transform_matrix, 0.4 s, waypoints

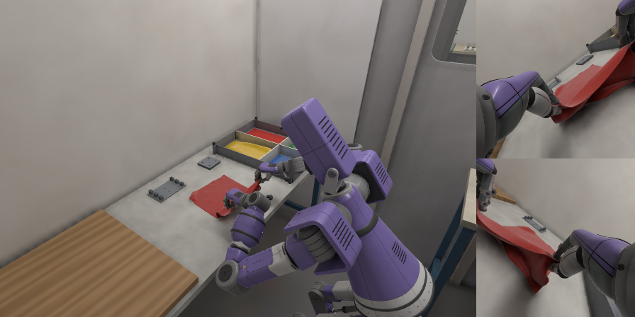R 539 -194 891, 42 9 -90, 88 19 43, 0, tips 16 43 123, 21 55 125, 4 50 125, -13 48 121. L 538 25 892, 42 -9 -90, -89 17 -43, 0, tips 13 -41 125, 20 -50 125, 4 -51 126, -13 -47 121. Base. Camera -103 814 1760, 52 -68 -52, -80 -60 -2
right matrix: -0.209 0.884 0.419 0.539 0.978 0.188 0.091 -0.194 0.002 0.429 -0.903 0.891; gripper: 0.000; thumb: 0.016 0.043 0.123; index: 0.021 0.055 0.125; middle: 0.004 0.050 0.125; ring: -0.013 0.048 0.121
left matrix: -0.189 -0.888 0.419 0.538 -0.982 0.169 -0.085 0.025 0.005 -0.427 -0.904 0.892; gripper: 0.000; thumb: 0.013 -0.041 0.125; index: 0.020 -0.050 0.125; middle: 0.004 -0.051 0.126; ring: -0.013 -0.047 0.121
base: 0.000 0.000 0.000

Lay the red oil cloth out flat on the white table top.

right matrix: -0.209 0.880 0.426 0.537 0.978 0.186 0.094 -0.194 0.003 0.437 -0.900 0.894; thumb: 0.017 0.058 0.117; index: 0.020 0.045 0.121; middle: 0.005 0.045 0.123
left matrix: -0.188 -0.883 0.430 0.535 -0.982 0.170 -0.082 0.025 0.000 -0.438 -0.899 0.894; thumb: 0.017 -0.063 0.116; index: 0.019 -0.037 0.120; middle: 0.005 -0.043 0.122; ring: -0.013 -0.046 0.121
base: -0.041 -0.001 -0.001
